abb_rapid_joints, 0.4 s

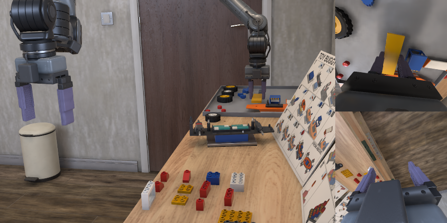R joints 2 8 34 100 18 -107 18, 359 -524 984, 0 0 -100, -94 -34 0, 94. L joints -42 46 7 91 -46 -32 0, 141 499 804, 0 0 -100, 85 53 0, 38. Torso joints 614. Base. Camera 1164 -918 1207, -72 65 -25, 68 73 -5
T_ROB_R: MoveAbsJ [2.3,7.7,34.1,99.5,18.3,-106.5,17.9], vmax, fine, tool0;
T_ROB_R: g_MoveTo 94.0;
T_ROB_L: MoveAbsJ [-42.2,46.2,6.6,91.2,-45.8,-31.8,0.2], vmax, fine, tool0;
T_ROB_L: g_MoveTo 38.1;
Set_torso [613.6];
Set_base [0.0,0.0,0.0];

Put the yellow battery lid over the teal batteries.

T_ROB_L: MoveAbsJ [-30.9,49.0,3.6,97.9,-60.6,-38.7,8.5], vmax, fine, tool0;
T_ROB_L: g_MoveTo 26.9;
Set_base [0.0,-0.1,0.0];
